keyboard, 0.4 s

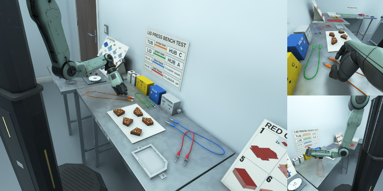R -68 599 1091, 52 85 5, 10 0 -99, 13, tips 23 33 129, 23 79 131, 8 53 90, -13 48 80. Base. Camera 641, 4 49 87, 100 -8 0

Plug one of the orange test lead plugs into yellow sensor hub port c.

> d6 f5 w1 e1 x1
